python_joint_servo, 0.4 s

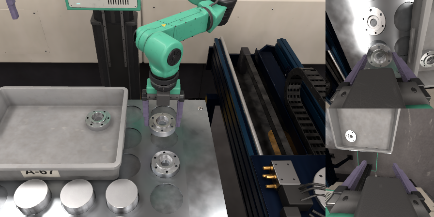R joints 122 60 -94 94 -71 113 -142, 387 -217 321, 0 0 -100, 0 -100 0, 80. L joints 71 44 -76 96 77 -92 47, 512 193 69, 0 0 -100, -4 -100 0, 75. Torso joints 730. Camera 1053 169 643, -72 3 -69, 2 100 2
right.servo_j([2.138, 1.043, -1.633, 1.643, -1.241, 1.971, -2.483])
right.gripper.move(0.080)
left.servo_j([1.239, 0.776, -1.319, 1.672, 1.336, -1.608, 0.826])
left.gripper.move(0.075)
torso.move(0.730)

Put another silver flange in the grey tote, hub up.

right.servo_j([2.139, 1.042, -1.632, 1.640, -1.240, 1.973, -2.484])
left.servo_j([1.376, 0.545, -1.334, 1.554, 1.400, -1.701, 0.780])
left.gripper.move(0.065)
torso.move(0.729)
